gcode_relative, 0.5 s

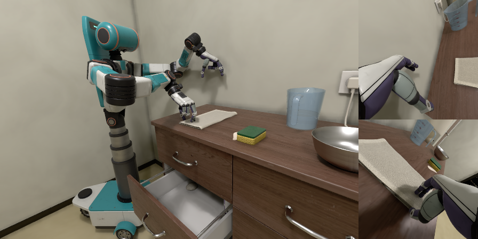R 476 -221 842, 2 -1 -100, 79 -61 2, 39, tips 15 21 122, 24 75 123, 6 75 123, -9 31 78, -18 32 70. L 624 32 1025, 0 0 -100, -100 0 0, 93, tips 15 10 122, 23 -103 119, 6 -105 123, -9 -31 78, -18 -32 70. Camera 514 -1040 1097, -10 95 -30, 99 8 -8

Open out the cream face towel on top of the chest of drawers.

T1 G91 G1 X5.5 Y-4.5 Z0.1 A0.0 B0.0 C0.0 S23.3
T1 M100 (thumb) 0.1 5.4 0.0
T1 M100 (index) 0.0 -6.0 0.0
T1 M100 (middle) 0.0 -7.4 0.0
